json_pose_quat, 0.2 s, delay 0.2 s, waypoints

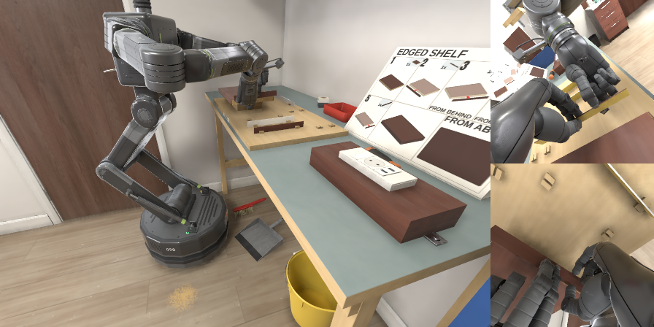R 405 -86 944, -35 89 -29, 10 -27 -96, 7, tips 17 32 107, 18 65 108, 6 43 74, -10 40 66, -21 39 60. L 450 -74 956, 11 -28 -95, -34 89 -30, 0, tips 16 -40 124, 24 -52 126, 7 -52 125, -10 -43 56, -22 -42 51. Base. Camera 477 -1009 1147, -8 87 -49, 100 7 -3
{"right": {"position": [0.405, -0.086, 0.944], "rotation": [0.585, -0.789, -0.148, 0.112], "gripper": 0.007, "thumb": [0.017, 0.032, 0.107], "index": [0.018, 0.065, 0.108], "middle": [0.006, 0.043, 0.074], "ring": [-0.010, 0.040, 0.066], "little": [-0.021, 0.039, 0.060]}, "left": {"position": [0.450, -0.074, 0.956], "rotation": [0.027, -0.181, 0.972, -0.148], "gripper": 0.000, "thumb": [0.016, -0.040, 0.124], "index": [0.024, -0.052, 0.126], "middle": [0.007, -0.052, 0.125], "ring": [-0.010, -0.043, 0.056], "little": [-0.022, -0.042, 0.051]}, "base": [0.000, 0.000, 0.000]}

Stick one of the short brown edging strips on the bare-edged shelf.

{"right": {"position": [0.406, -0.086, 0.944], "rotation": [0.587, -0.788, -0.147, 0.111], "gripper": 0.006, "thumb": [0.018, 0.031, 0.105], "index": [0.018, 0.060, 0.106], "middle": [0.006, 0.043, 0.071], "ring": [-0.010, 0.040, 0.064], "little": [-0.021, 0.039, 0.058]}, "left": {"position": [0.451, -0.074, 0.957], "rotation": [0.027, -0.181, 0.972, -0.145], "thumb": [0.017, -0.051, 0.120], "index": [0.022, -0.046, 0.123], "middle": [0.006, -0.046, 0.122], "ring": [-0.011, -0.043, 0.056], "little": [-0.021, -0.041, 0.051]}, "base": [0.000, 0.000, -0.001]}
